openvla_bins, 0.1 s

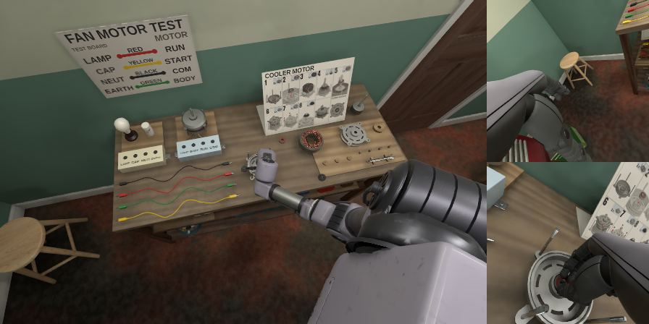R 77 11 1012, -2 41 91, 14 -90 41, 10, tips 15 33 125, 21 58 125, 5 58 125, -11 40 66, -27 37 59. L -314 637 537, 0 42 91, 91 38 -18, 96, tips 15 12 123, 26 -105 124, 5 -106 125, -16 -106 122, -40 -102 103. Base. Head -57 65. Camera 953, 0 -42 -91

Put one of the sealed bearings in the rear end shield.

128 128 128 128 128 128 30 128 128 128 128 128 128 128 129 129 128 128 128 128 128 128 128 128 128 128 128 128 255 128 128 128 128 128 128 128 128 128 128 128 128 128 128 128 128 128 128 128 128
